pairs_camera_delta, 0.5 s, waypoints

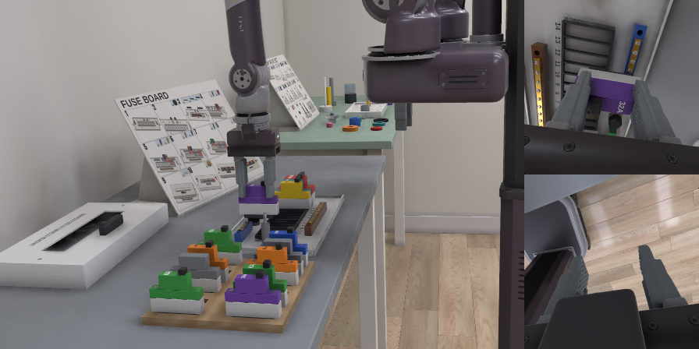R 372 -133 1792, 6 97 22, 40 -23 89, 58. L -11 32 1345, 6 97 22, -97 0 26, 44. Base. Camera 427, -6 -97 -22

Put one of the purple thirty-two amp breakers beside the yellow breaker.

R: position x=+0 y=+0 z=+0 | L: position x=+50 y=-16 z=+52 rotation rx=+0.3 ry=+0.1 rz=-0.2 grip=-10 | base forward=+0 left=+0 turn_left=+0.0
